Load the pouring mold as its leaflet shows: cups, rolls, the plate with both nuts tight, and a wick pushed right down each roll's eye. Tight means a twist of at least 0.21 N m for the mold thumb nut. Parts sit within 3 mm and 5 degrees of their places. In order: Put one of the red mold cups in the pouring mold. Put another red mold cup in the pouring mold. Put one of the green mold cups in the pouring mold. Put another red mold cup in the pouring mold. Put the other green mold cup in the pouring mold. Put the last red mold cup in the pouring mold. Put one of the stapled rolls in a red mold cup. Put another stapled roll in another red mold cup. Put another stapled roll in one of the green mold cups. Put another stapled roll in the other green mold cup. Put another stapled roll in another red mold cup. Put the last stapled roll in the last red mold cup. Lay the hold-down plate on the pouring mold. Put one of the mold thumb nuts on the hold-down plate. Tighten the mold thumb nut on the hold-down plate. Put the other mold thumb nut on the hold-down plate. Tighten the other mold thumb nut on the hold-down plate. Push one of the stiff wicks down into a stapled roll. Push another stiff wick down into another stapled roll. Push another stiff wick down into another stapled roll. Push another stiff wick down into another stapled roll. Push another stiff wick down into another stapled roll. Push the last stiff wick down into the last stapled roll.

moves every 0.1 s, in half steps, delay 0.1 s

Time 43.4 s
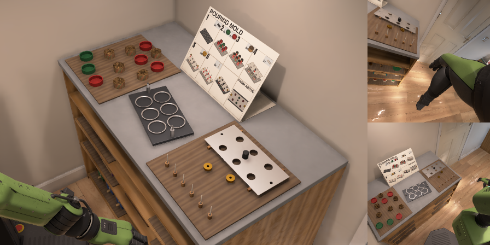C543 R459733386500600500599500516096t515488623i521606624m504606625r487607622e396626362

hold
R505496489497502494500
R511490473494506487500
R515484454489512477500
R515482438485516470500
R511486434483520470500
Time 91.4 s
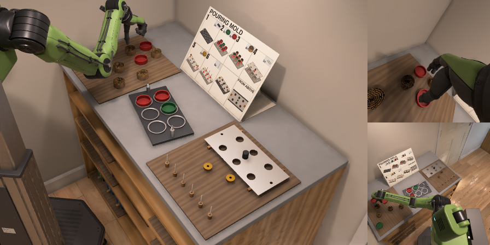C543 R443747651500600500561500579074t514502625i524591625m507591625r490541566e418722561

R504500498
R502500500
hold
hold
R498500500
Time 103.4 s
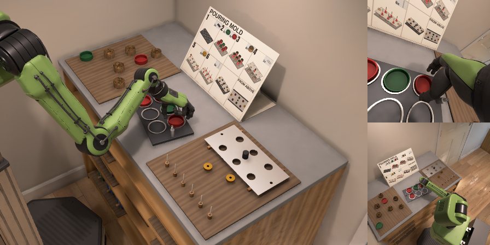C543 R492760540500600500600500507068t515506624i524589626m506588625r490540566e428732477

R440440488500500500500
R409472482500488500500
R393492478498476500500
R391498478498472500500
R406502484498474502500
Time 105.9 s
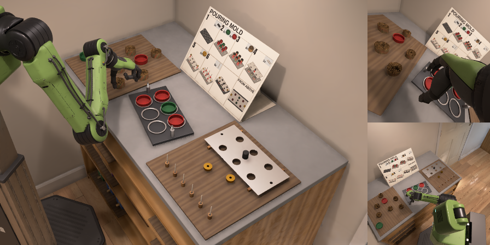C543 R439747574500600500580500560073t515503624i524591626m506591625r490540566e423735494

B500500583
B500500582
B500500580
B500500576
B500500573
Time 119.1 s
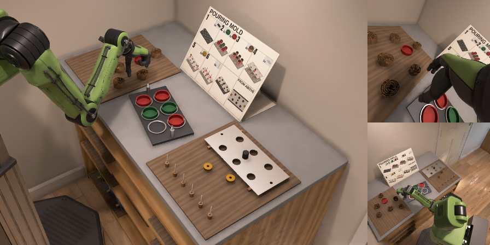C543 R451747595500600500560500580074t515502624i524591626m507591625r490540566e411737516

R461500603500466500500
R461500603500468500500
R463500603502472500500
R463500601502474500500
R463500601502476500500
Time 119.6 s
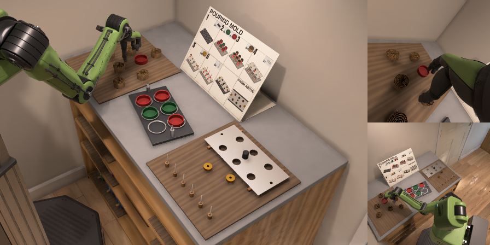C543 R441747622500600500535500594074t515502624i524592626m507591625r490540566e405730538

R463500603502478500500
R463500601500480500500
R464500596500484500500
R471500582502488500500
R477500563502492500500
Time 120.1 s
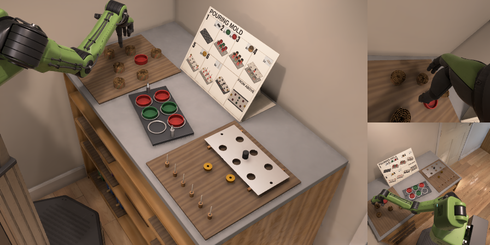C543 R432747648500600499516501599074t515502624i524592626m507591625r490540566e404715557

R488500534
hold
R500500500
hold
B500500498
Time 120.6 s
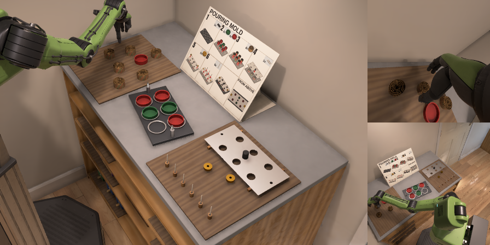C543 R429747655500600500514500599074t515502624i524592626m507591625r490540566e404708563

B500500488
B500500471
R504500496 B500500457
B500500453
B500500463
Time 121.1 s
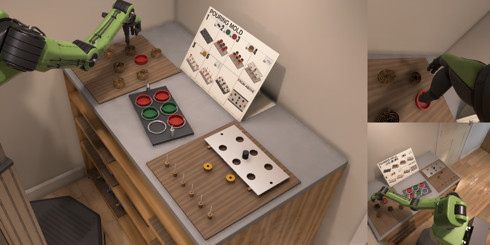C543 R443747646500600500523500597074t515502624i524592626m507591625r490540566e409708558

B500500481
R496500504
R496500504
R500500502
hold
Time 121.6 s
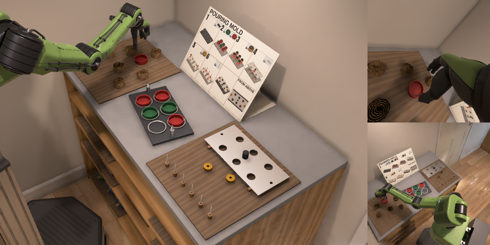C543 R450747641500600500528500596074t515502624i524592626m507591625r490540566e412708553

hold
R498528502
R496554504
R498564502500502500500
R500554502
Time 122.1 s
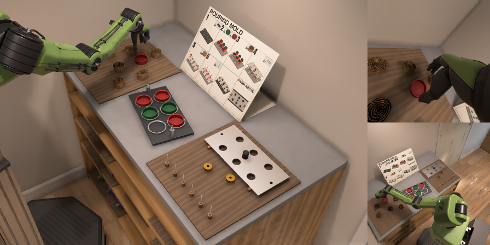C543 R450754642500600500528500596074t515502624i524592626m507591625r490540566e412709553

R498534500
hold
hold
hold
hold
R502516500500502500500
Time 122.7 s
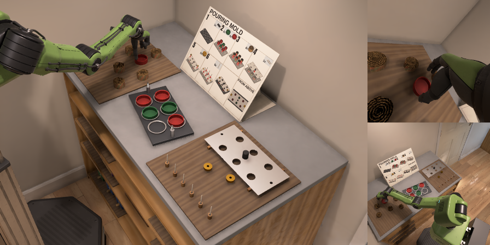C543 R450760642500600500529500596074t515502624i524592626m507591625r490540566e412709553

R502532500
R502538498500502500500
R502534498500502500500
R502520500
R500506500
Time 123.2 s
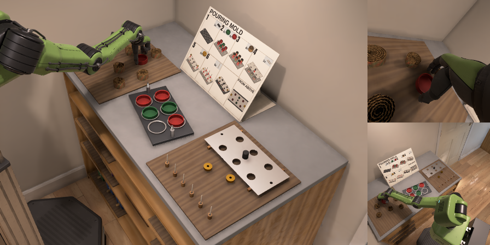C543 R450768641500600500530500595074t515502624i524592626m507591625r490540566e413708553

hold
Rt500504500i500497500m500496500
Rt500505500i500496500m500495500
Ri500496500m500495500
Rt500504500i500496500m500495500
